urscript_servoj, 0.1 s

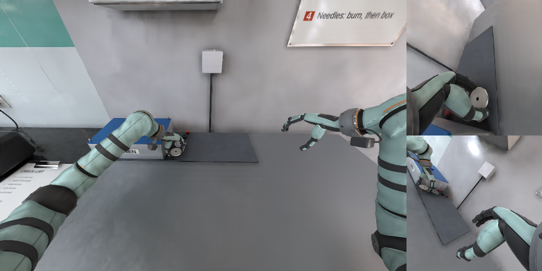R joints 46 44 17 117 107 -120 51, 514 -269 187, 20 26 -94, 86 41 30, 62, tips 13 2 105, 18 77 105, 3 77 105. L joints 63 42 -31 85 96 -89 14, 605 134 34, 0 0 -100, -60 80 0, 44, tips 13 -11 104, 18 -67 105, 3 -68 106. Torso joints 203. Base. Head 1 27. Camera 179 2 447, 79 2 -61, 2 -100 0
servoj([0.8033, 0.7687, 0.2913, 2.0355, 1.8638, -2.0989, 0.8957]) # right
rq_move(60) # right
set_thumb([0.013, 0.002, 0.105]) # right
set_index([0.018, 0.077, 0.105]) # right
set_middle([0.003, 0.077, 0.105]) # right
servoj([1.1081, 0.7279, -0.5379, 1.4854, 1.6831, -1.5555, 0.2405]) # left
rq_move(115) # left
set_thumb([0.013, -0.011, 0.104]) # left
set_index([0.018, -0.067, 0.105]) # left
set_middle([0.003, -0.068, 0.106]) # left
set_torso([0.203])
set_base([0.000, 0.000, 0.0000])
set_head([0.0247, 0.4734])

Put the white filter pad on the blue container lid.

rq_move(59) # right
set_middle([0.004, 0.077, 0.105]) # right
servoj([1.1486, 0.7468, -0.5383, 1.4890, 1.7263, -1.5916, 0.2732]) # left
rq_move(161) # left
set_thumb([0.014, -0.019, 0.103]) # left
set_index([0.018, -0.062, 0.105]) # left
set_middle([0.003, -0.064, 0.105]) # left
set_head([0.0266, 0.4745])
